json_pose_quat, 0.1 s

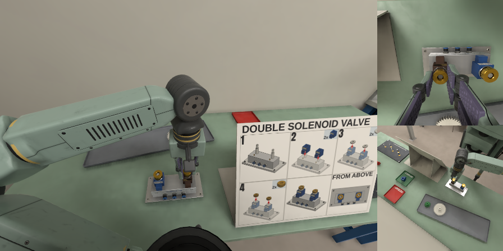R 473 8 105, 0 0 -100, -8 100 0, 25. Base. Camera 241 1 475, 77 1 -64, 1 -100 0
{"arm": {"position": [0.473, 0.008, 0.105], "rotation": [0.000, 0.041, -0.999, 0.000], "gripper": 0.025}, "base": [0.000, 0.000, 0.000]}

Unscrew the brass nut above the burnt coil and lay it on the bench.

{"arm": {"position": [0.473, 0.008, 0.106], "rotation": [0.000, 0.269, -0.963, 0.000], "gripper": 0.021}}
